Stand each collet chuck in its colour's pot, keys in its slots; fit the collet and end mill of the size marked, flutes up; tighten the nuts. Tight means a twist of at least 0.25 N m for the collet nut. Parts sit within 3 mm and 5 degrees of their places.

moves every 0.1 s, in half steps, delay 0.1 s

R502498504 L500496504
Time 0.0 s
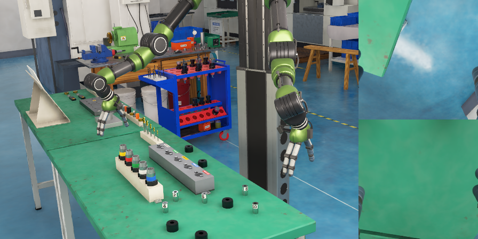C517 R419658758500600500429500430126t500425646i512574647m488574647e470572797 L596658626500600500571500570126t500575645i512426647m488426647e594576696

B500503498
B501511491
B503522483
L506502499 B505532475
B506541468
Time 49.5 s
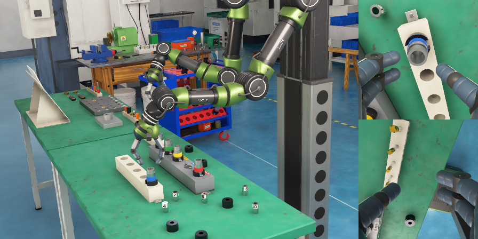C517 R466642815500600500569500572042t500470645i512529647m488529647e556617806 L466657650500600501401500490042t500530646i512471646m488471647e564600683

hold
hold
hold
L503514499t500499500m500501500
L503528499i500501500
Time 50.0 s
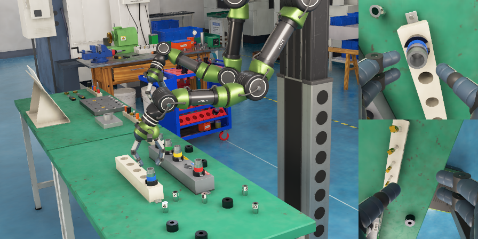C517 R466642815500600500569500572042t500470645i512529647m488529647e556617806 L466657650500600500401500489042t500530646i512471646m488471647e564601683

L503542499
L503548499
L503544499
L503536499
hold
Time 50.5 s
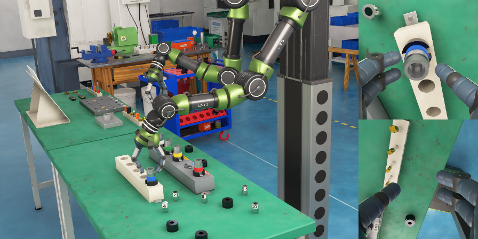C517 R466642815500600500569500572042t500470645i512529647m488529647e556617806 L466666650500600500401500489040t500529646i512472646m488472647e563600683

L503510499
hold
hold
hold
Lt500495500i500504500m500505500
Li500505500
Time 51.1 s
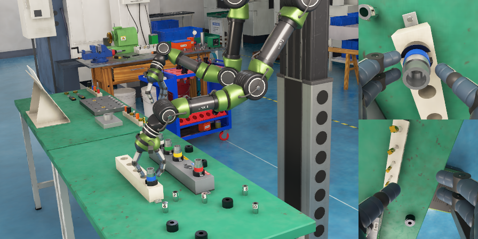C517 R466642815500600500569500572042t500470645i512529647m488529647e556617806 L465668649500600500401500489040t500529646i512472646m488472647e563600683

Lt500494500m500505500
Lt500494500i500505500m500505500
Lt500494500i500505500m500505500
Lt500494500i500505500m500506500
Lt500500499i500505500m500500499
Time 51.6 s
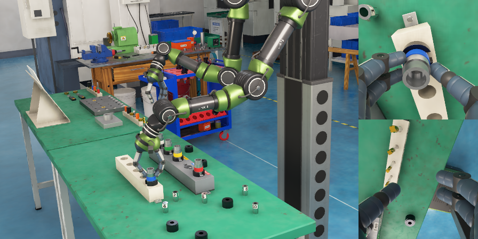C517 R466642815500600500569500572042t500470645i512529647m488529647e556617806 L465668649500600500401500489025t500521646i512479647m488479647e563600683

Lt500493497i500504499m500506498
Lt500486494i500508497m500511496
L502496501t500483494i500510496m500513496
L503476499t500487496i500508497m500510497
L503452499
L501426498t500487495i500510496m500512496
L503412502502504501500t500485494i500512496m500513495
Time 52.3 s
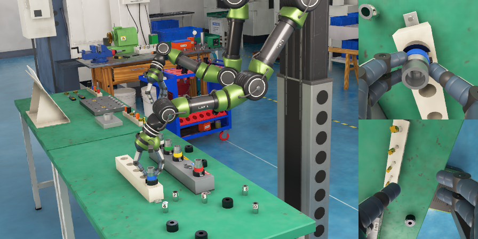C517 R466642815500600500569500572042t500470645i512529647m488529647e556617806 L465664649500600500401500489023t500519645i512479646m488479647e564600683

L512412510502520501500t500483493i500513495m500514495
L522424521500538500500i500513496
L539446536500560500500
L555466551500574500500t500484494
L567482563500582500500
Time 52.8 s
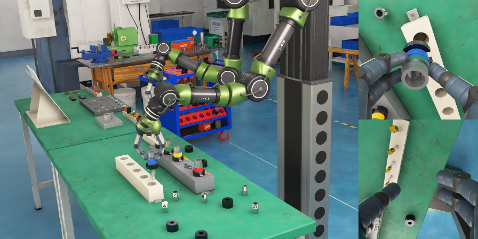C517 R466642815500600500569500572042t500470645i512529647m488529647e556617806 L469651653500600500401500511023t500519645i512479646m488479647e568603684

L572488569500586500500
L575492573500588500500
L575494573503590499500
L575494573503590499500
L575494573503590499500
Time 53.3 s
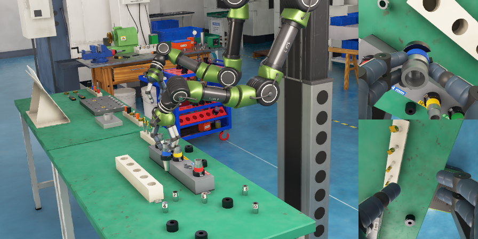C517 R466642815500600500569500572042t500470645i512529647m488529647e556617806 L483649667499600499424500564023t500519645i512480646m488479647e577608688

L573496572501588498500
L572498569501586498500
L563502561501578498500
L555510551501566498500
L535518534501548498500
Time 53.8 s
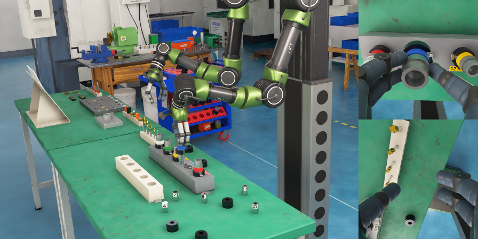C517 R466642815500600500569500572042t500470645i512529647m488529647e556617806 L497650680499600499472500596023t500519645i512480647m488479647e583611692

L522522518501532498500
L509518508
hold
hold
hold
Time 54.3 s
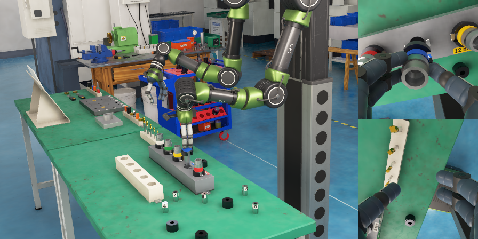C517 R466642815500600500569500572042t500470645i512529647m488529647e556617806 L500654683500600500489500599023t500519645i512480647m488479647e583611692

L504496500
hold
hold
hold
L502496501498498499500
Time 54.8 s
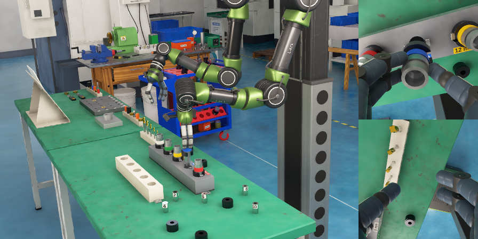C517 R466642815500600500569500572042t500470645i512529647m488529647e556617806 L500654683500600500490500599023t500519645i512480647m488479647e583612692

L501498503497494498500
L501508503494494499500
L502518501
L504530500
L503536499t500485494i500514495
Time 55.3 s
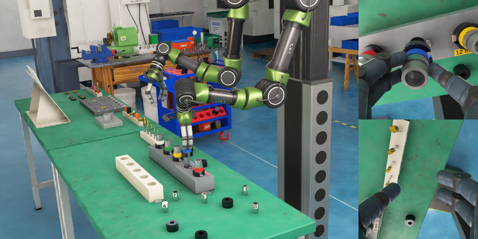C517 R466642815500600500569500572042t500470645i512529647m488529647e556617806 L500656683501600498487503599023t500519645i512480647m488479647e584612693

L503538499
L503534499
L503526499
L503520499
L503514499
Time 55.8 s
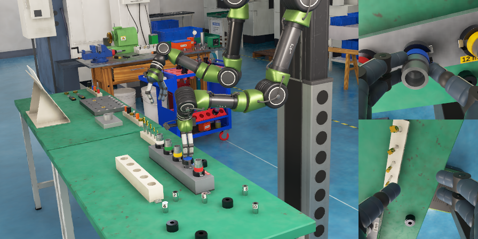C517 R466642815500600500569500572042t500470645i512529647m488529647e556617806 L500664683501600497487503599023t500519645i512480646m488479647e584612693

L503510499
L502506501
L502504501
L502502501
L503500499
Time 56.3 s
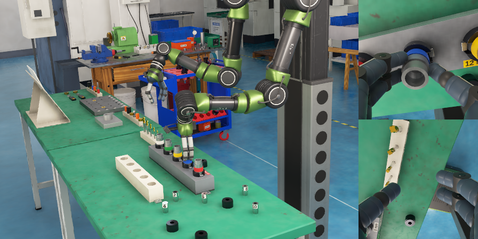C517 R466642815500600500569500572042t500470645i512529647m488529647e556617806 L500667683501600497487503599023t500519645i512480646m488479647e584612693

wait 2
L503500499t500489496i500511496m500511496
Lt500496499i500504499m500504499
Lt500501500i500499500m500499500
L504496500t500502500i500498500m500498500
L504478500t500503500i500497500m500497500
L503454499t500504500i500496500m500496500
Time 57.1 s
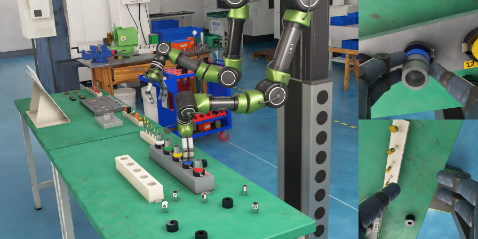C517 R466642815500600500569500572042t500470645i512529647m488529647e556617806 L500667683501600497487503599027t500522645i512478647m488477647e584612693

L503424499502496504500t500508500i500493500m500493500
L503398499503494507500i500495500m500495500
L504374500504490512500
L504358500504488517500
L507360500504486517500
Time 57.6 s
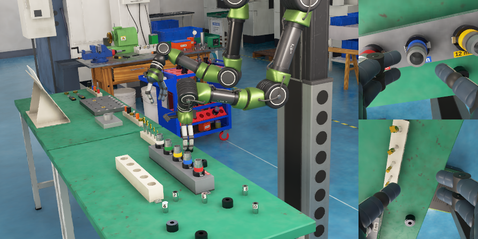C517 R466642815500600500569500572042t500470645i512529647m488529647e556617806 L500649683496600499483501599041t500530645i512471647m488471647e585612693

L507372500504486517500
L504396500503490514500
L504420500503492511500
L503450499
hold
